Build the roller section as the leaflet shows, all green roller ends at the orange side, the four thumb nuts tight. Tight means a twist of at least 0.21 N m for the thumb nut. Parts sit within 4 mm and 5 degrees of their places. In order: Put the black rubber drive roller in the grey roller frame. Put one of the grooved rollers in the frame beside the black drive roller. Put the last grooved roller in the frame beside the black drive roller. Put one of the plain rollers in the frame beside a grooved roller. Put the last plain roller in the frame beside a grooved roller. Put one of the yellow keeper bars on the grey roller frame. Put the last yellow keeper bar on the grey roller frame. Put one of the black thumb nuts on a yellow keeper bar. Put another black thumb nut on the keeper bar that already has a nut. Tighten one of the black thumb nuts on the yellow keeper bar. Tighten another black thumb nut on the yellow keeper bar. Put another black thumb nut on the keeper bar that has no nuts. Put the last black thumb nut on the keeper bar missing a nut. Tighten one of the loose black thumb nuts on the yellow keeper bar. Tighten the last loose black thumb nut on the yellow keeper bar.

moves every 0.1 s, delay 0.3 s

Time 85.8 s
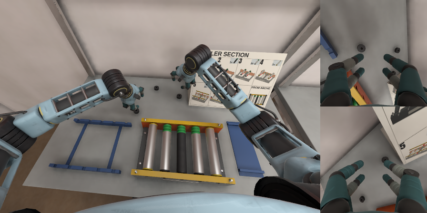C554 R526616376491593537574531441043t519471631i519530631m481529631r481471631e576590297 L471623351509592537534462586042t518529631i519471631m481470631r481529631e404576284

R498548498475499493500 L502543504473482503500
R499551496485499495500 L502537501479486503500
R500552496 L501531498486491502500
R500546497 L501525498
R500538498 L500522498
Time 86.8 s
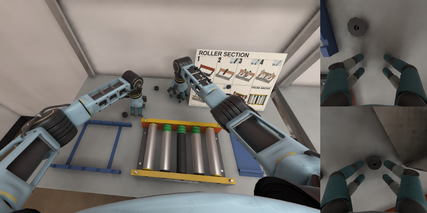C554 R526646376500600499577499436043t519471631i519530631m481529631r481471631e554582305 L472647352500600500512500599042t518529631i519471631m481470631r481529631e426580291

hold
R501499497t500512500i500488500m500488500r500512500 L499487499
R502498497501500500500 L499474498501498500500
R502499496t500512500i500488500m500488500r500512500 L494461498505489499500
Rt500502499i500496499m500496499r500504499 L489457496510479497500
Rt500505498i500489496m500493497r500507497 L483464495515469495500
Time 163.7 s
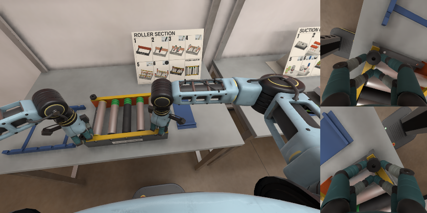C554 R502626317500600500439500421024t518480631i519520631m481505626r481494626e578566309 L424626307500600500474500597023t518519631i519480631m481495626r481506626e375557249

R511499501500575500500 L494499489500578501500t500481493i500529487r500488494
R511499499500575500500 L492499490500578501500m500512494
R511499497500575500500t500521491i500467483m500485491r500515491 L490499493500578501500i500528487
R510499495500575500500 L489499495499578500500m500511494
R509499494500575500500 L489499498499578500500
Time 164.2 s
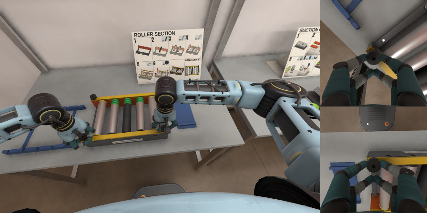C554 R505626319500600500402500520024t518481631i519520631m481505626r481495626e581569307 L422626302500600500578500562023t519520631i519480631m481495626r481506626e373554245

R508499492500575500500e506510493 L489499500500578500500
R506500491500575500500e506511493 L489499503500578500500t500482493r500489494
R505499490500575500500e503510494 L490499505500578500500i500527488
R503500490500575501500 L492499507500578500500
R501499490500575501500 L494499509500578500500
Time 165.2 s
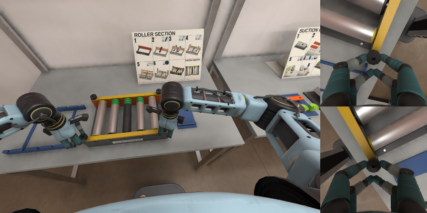C554 R508626314500600500553500585023t518480631i519520631m481505626r481494626e584580301 L415626305500600499524499403023t519520631i519480631m481495626r481506627e373554244

hold
R501499497
L501499499500503500500
L501499499
hold
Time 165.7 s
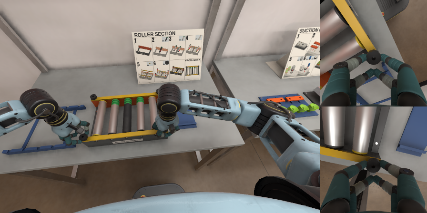C554 R506626312500600500595500532023t518480631i519519630m481505626r481494626e581583300 L415626308500600500454500411023t519520631i519480631m481495626r481506627e374554246

hold
R501499499500500500500
hold
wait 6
R502499498500499500500t500518494i499474488m500487493r500513493 Lt500486495i500522491m500508496r500491496
R503500498501495500500t500507498i500489497m500495498r500505498 L501499498500496500500t500495498i500509497m500503498r500497498
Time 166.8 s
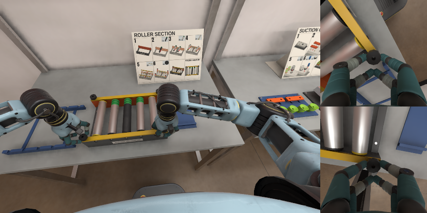C554 R506626312500600500595500530023t518480631i519519631m481505626r481494626e581583300 L415626308500600500453500412023t519520631i519480631m481495626r481506627e374554246

R505500498501483500500t500499500i500501500m500501500r500499500 L500499497500484500500t500501500i500499500m500499500r500501500
R506500499501469500500t500497500i500503500m500503500r500497500 L500499494500470500500t500503500i500497500m500497500r500503500
R508500501500452500500t500496500i500505500m500505500r500495500 L500499491500451500500t500505500i500495500m500496500r500505500
R509500504500438500500t500493500i500508500m500514503r500487503 L500499489501437501500t500508500i500491500m500485503r500513503
R509499506500429500500t500493500i500506500m500516504r500485504 L502499488501427501500t500505500m500484503r500515503
R507499508500425500500t500498500i500503500m500514503r500486503e507481507 L504499488500423501500t500502500i500497500m500485503r500514503
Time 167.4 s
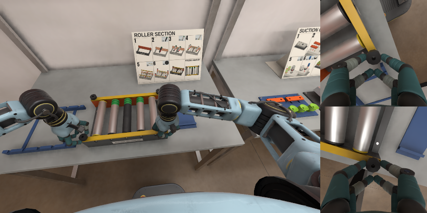C554 R507626312500600501579500561032t518475631i519523631m481509627r481490627e582582301 L415626306500600500486500401032t519524631i519476631m481491627r481510627e373554245

R505499510500424500500t500501500m500509502r500491502e505481507 L506500488500422500500i500501500m500491502r500509502
R503499511500423500500m500506501r500494501e502483507 L508500489500421500500t500499500m500494501
R500499511500423500500e499485507 L510500491501421500500m500497501r500503501
R498499510500423500500e496486508 L512499493501421500500
R495499510500423500500e494487508 L513499496500421500500
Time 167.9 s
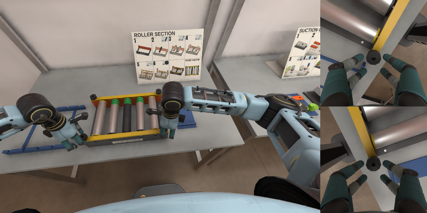C554 R509626316500600500491500600039t518472631i519528631m481525631r481475631e585575303 L416626302500600500578500437039t519527631i519472631m481474630r481525631e373554242

R493500508500423500500e492488508 L514499499500421500500
R491499506501423500500e490488508 L513499502500421500500
R490499504501423500500e489489508 L512499504500421500500
R489499502501423500500e488489508 L511499506500421500500
R488499499500424500500 L510499508500421500500
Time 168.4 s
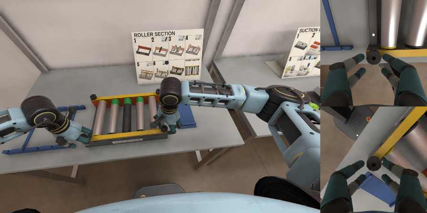C554 R507626319500600500414500551039t518472631i519528631m481527631r481473631e583570306 L420626302500600500596500528039t519527631i519472631m481473631r481527631e373555244

R489500497500424500500 L507500510500421501500
R490500495500423500500 L505500511500421501500e503502514
R491500492500423500500 L502500511501420501500
R493499490501423500500 L500499511501420500500
R495499488501423500500 L497499511501421500500
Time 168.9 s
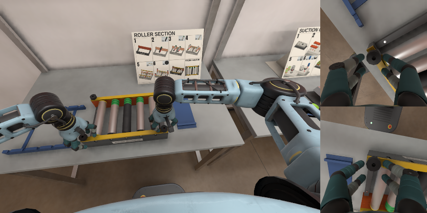C554 R503626319500600500412500452039t518472631i519528631m481527631r481473631e578566309 L424626305500600499522501598039t519527631i519472631m481473631r481527631e374556249

R497499488501423500500e497490503 L495499510500421500500
R499499487500423500500e498489503 L492499508500421500500
R502500487500424500500e500489502 L491499506500421500500
R505500487500424500500e503490501 L489500503500421501500
R507499489500424500500 L489499501500421501500
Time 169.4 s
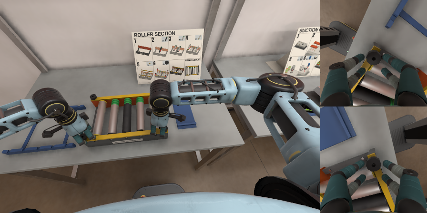C554 R500626316500600501497501400039t518472631i519528631m481527631r481473631e576563310 L422626309500600500425500566039t519527631i519472631m481473631r481527631e375557251

R509499490500423500500 L489499499500421501500
R510499492500427500500 L489499497501425500500
R508500494500446500500 L492499496500445500500
L496499497500468500500
R503500498500487500500
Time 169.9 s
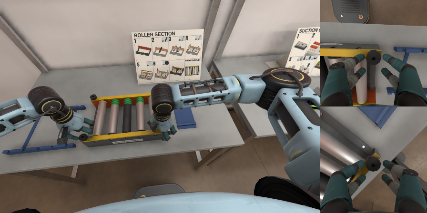C554 R503626311500600500589500454039t518472631i519528631m481527631r481473631e578560310 L417627310500600500410500457039t519527631i519472631m481473631r481527631e375557249

hold
hold
hold
R501499499500502500500t500506500i500494500m500495500r500505500 L501499499501502500500t500494500i500506500m500506500r500494500
R500499499500503500500t500512500i500488500m500489500r500511500 L501499499501503500500t500488500i500512500m500511500r500489500
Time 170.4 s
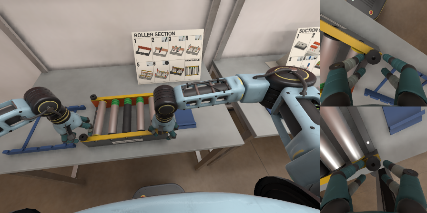C554 R503627311500600500596500471039t518472631i519528631m481527631r481473631e579559310 L416626310500600499419500441039t519527631i519472631m481473631r481527631e374557248

R500499499500505500500t500506500i500494500m500495500r500505500 L501499499500505500500t500494500i500506500m500505500r500495500
R500500499500506500500t500505498i500492498m500491498r500508498 L502500499500505500500t500494498i500510497m500510497r500490497
R500500499500507500500t500513494i500479491m500481492r500519492 L502500500500507500500t500486494i500523491m500520491r500480491
R500500500500511500500t500522490i500467483m500470484r500530484 L503500500500511500500t500478489i500535482m500531483r500469483
R498499501500523500500t500523490i500467483r500526485 L505499501500524500500t500478489i500534482r500474485
R496499503501538500500t500525489i500465481m500481489r500519489 L507499501500538500500t500476489i500536481m500519489r500480489
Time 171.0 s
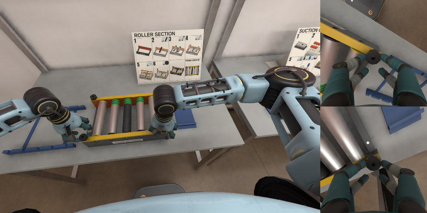C554 R503626311500600500594500465027t518478631i519521631m481515629r481485629e579559310 L417627310500600500416500446025t519520631i519479631m481487629r481513629e374557248

R495499506501555500500m500482490e495505501 L510499501500554500500r500481489
R494499508501568500500e494505501 L512499500500565500500t500477490e502500509
R495499510500576501500e495506500 L513499498500572500500m500519489e501499508
R497499511500579501500 L513499495500575501500
R500499511500580500500 L512499493500576500500
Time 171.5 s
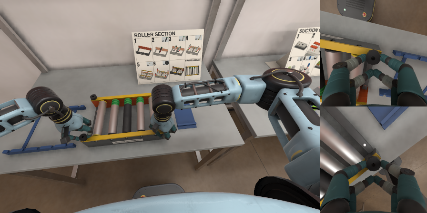C554 R502627312500600500571500429025t518480630i519520630m481505625r481495625e577561310 L419627311500600500401500486023t519519630i519479631m481495626r481505626e375557249

R502499512500581500500 L511499490500576500500
R505499511500581500500 L509499489500576500500
R508499510500581500500 L507499487500576500500
R510499508500581500500e507507496 L504499486500577500500
R512499506500581500500e508505496 L502499486500577500500
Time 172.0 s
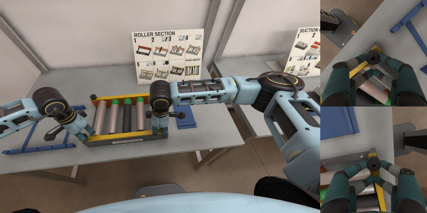C554 R500626317500600500462499408024t518480630i519521631m481505626r481495626e577564309 L423626308500600500443500582023t519519630i519479631m481495626r481505626e375557250

R513499504500580500500 L499499486500577500500
R514499501500580500500 L496499487500576500500
R514499499500580500500 L494499488500576500500
R513499496500581500500 L492499489500576500500
R512499493499581500500 L490499492500576500500
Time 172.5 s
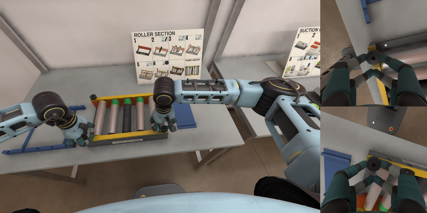C554 R504626320499600500402499480024t518480630i519521631m481505626r481495626e580567307 L424626304500600500533500594023t519519630i519480631m481495626r481505626e374556247

R511499491499581500500e509511492 L489499494500576500500
R509499489499581500500e507510493 L488499497500576500500
R507499488500580500500 L488499499500576500500
R504499487500580500500t500523491i500464481m500482489 L488499502500576500500i500536480
R501499487500580500500 L489499504500577500500e499496499
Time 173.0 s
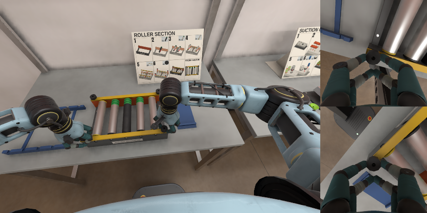C554 R508627318499600500437499578024t518480630i519521631m481505626r481495626e584572304 L420627301500600500598500521023t519519630i519479631m481495626r481505626e373555243

R498499487499581501500 L490499507500577500500e499495501
R496499488499581501500 L492499509500577500500
R494499489500581501500 L495499510500576500500
R492499491500577500500 L497499511500576500500
R494499494500557500500e491512497 L500499512500576499500
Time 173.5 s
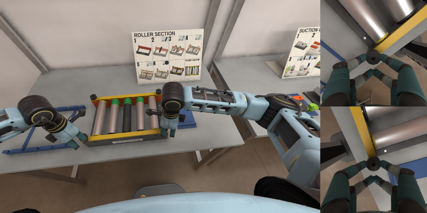C554 R509627314500600500540500592024t518480630i519520630m481505626r481495626e584578302 L416627303500600500568500426023t519519630i519480631m481495626r481505626e373553242

L502499511500573499500
R499499498500514500500 L503499508500554500500
hold
hold
L501499500500504500500
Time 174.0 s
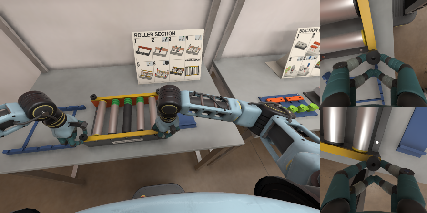C554 R507626311500600500594500534024t518480630i519520631m481505626r481495626e582583300 L415627308500600500467500406023t519519630i519480631m481495626r481505626e374554246

hold
hold
hold
R502499499500499500500t501518493i499472487m500486492r500514492 L501499499500499500500t500482494i501529487m500515492r500485492
R502499499500496500500t500506498i500490497m500495498r500505498 L501499499500496500500t500494499i500510497m500505498r500495498
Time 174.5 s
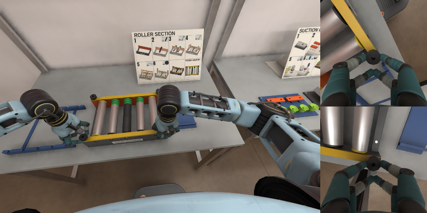C554 R506626311500600500595500533024t518480630i519520631m481505626r481495626e581583300 L415627308500600500456500410023t519519630i519480631m481495626r481505626e374554246

R504499500500484500500t500499500i500501500m500501500r500499500 L501499497500484500500t500501500i500499500m500499500r500501500
R506500502501470500500t499497500i500503500m500503500r500497500 L500499494500470500500t500503500i500497500m500497500r500503500
R508500504501452501500t500495500i500505500m500505500r500495500 L500499491501451501500t500504499i500495500m500495500r500505500
R509500506500438500500t500493500i500507500m500514503r500486503 L501499489500437501500t500507500i500493500m500486503r500514503
R508499508500429500500t500495500i500504500m500515504r500485504 L503499487500427501500t500508500i500493500m500484504r500516504
R506499510500426500500t500499500m500514504r500486504e506481507 L505499487500423500500t500504501i500498500m500486504r500514504
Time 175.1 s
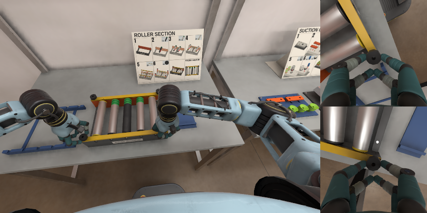C554 R507626311500600500587500550029t518477631i519522631m481508626r481492626e583581301 L415627307500600500474500403029t519522631i519477631m481492626r481508627e373554245

R504500511500424500500m500509502r500491502e504482507 L507500488501422500500t500500501m500491502r500509502
R502500511500424500500m500506501r500494501e502482508 L509499490501422500500m500495501r500505501
R500499511500423500500 L511499492500422500500
R498499511500423500500 L512499494500421500500i500501500m500498500r500502500
R495499510500423500500 L513500497500421500500e500499507
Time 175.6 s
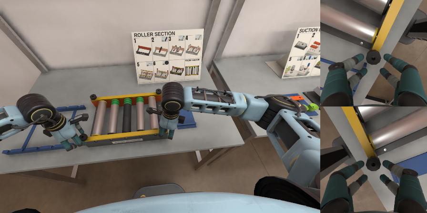C554 R509627316500600500499500600038t518473631i519527631m481525630r481475630e585575303 L416627303500600500573500432040t519528631i519472631m481475631r481525631e373554242

R493499508501424500500 L513500499500421500500
R491499506501424500500 L513499502500421500500
R490499504501424500500 L512499504500421500500
R489500501500423500500 L511499506500421500500
R488499499500423500500e488489508 L509499508500421500500
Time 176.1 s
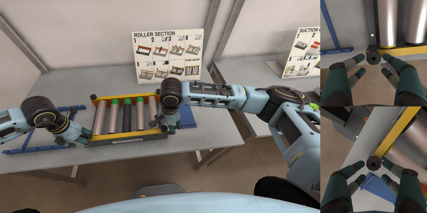C554 R507627319500600500414500550038t518473631i519527631m481527631r481474631e583570306 L421627302500600500595500531039t519527631i519473631m481473631r481527631e373554244

R489499496500423500500e490489507 L506500510500421500500
R490499494501423500500e489488507 L504499511500421501500
R491499492501424500500 L502499511500422501500
R493499490500424500500 L500499511500422501500
R495499489500424500500 L497499510501422500500
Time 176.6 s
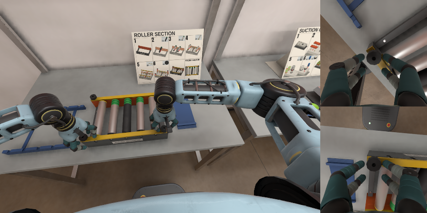C554 R503626320500600500408500460038t518473631i519527631m481527631r481473631e578566309 L423626305500600500529500596038t519527631i519473631m481473631r481527631e374556248

R497500488500423500500 L494500510501421500500e501500504
R500500487500423500500 L492499508501421500500e501498503
R502499487501423500500 L491499506500421500500
R505500487501424500500 L490499503500421500500
R507500489501424500500 L489499501500421500500
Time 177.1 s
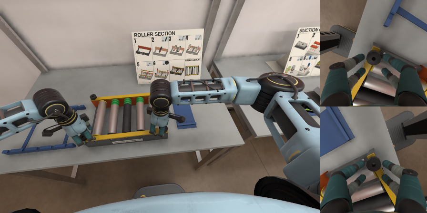C554 R500626316500600500498500400038t518473631i519527631m481527631r481473631e576563310 L422626309500600500424500564038t519527631i519473631m481473631r481527631e375557251

R509500490500424500500e507489500 L489499498500421500500
R510499492500427500500e507487500 L489499496500425500500
R508499494500446500500e505490500 L493499496500445500500
L496500497
R503500498500487500500 L499500498500487501500
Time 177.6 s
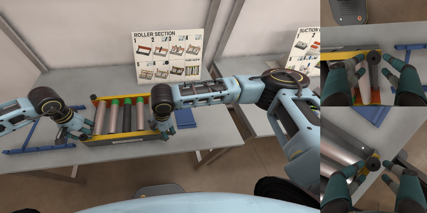C554 R502627312499600500579501438038t518473631i519527631m481527631r481473631e578559310 L418626310500600500403500474038t519527631i519473631m481473631r481527631e374556248

hold
hold
L501499499500500500500
R501499499t500505500i500495500m500495500r500505500 Lt500493499i500506500m500505500r500495500
R501499499500502500500t500511500i500488500m500489500r500511500 L501499500500502500500t500496499i500503500m500503500r500497500
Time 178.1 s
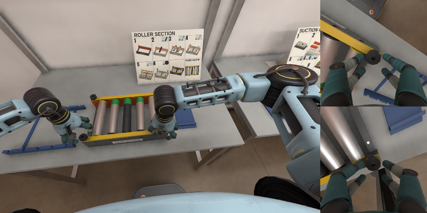C554 R503626311499600500596501471038t518473631i519527631m481527631r481473631e579558310 L416627310500600500420500440038t519527631i519473631m481473631r481527631e374556247

R500499499500504500500t500504500i500497500m500497500r500503500 L502499500500503500500t500489497i500515496m500515496r500485496
R500500499500505500500t500505499i500490498m500491498r500509498 L502499500500505500500t500496500i500505500m500504500r500496500
R500500499500506500500t500513495i500479491m500480492r500520492 L502499500500506500500t500502501i500499501m500503501r500497501
R500500499500507500500t500522490i500467483m500469484r500531484 L502499499500507500500m500501502r500499502
R499499500500511500500i500467482m500474485 L503499500500511500500i500499500r500497501
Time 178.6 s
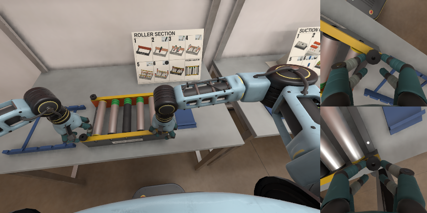C554 R503626311500600500595500468026t518479631i519521631m481518630r481482630e579558310 L416626310500600500418500443028t519522631i519477631m481482629r481518630e374556248

R498499501500523500500t501525489i500465481m500481489r500519489 L505500500500523500500t500493498i500510497m500507498r500493498
R496499503500538500500t501524490 L507499501500538500500t500483494i500524491m500520491r500480491
R495499505500555500500 L510499501500554500500t500496500i500501500m500501500r500499500
R494499508500568500500 L512499500500566500500t499494499i500512497m500507498r500493498
R495499510500576500500 L513499498500572500500t499485494i500525489m500514493r500485493
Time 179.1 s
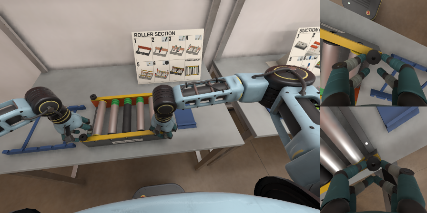C554 R502627311500600500582500443023t519480630i519520630m481505625r481495625e578559310 L418627310500600500405500468025t519520630i519479631m481492627r481508627e375557249

R497499511500579500500e496508500 L513499496500575500500t500478489i500536481m500526483r500473483e502498506
R500499512501580500500e499507499 L512499494500576500500t500479490i500533483m500522486r500478486
R503499512501581500500e502507498 L511499492500577500500t500479491m500521487r500479487
R506499511501581500500e503508497 L509499489500577500500
R508499510500581500500e506509496 L507499488500577500500
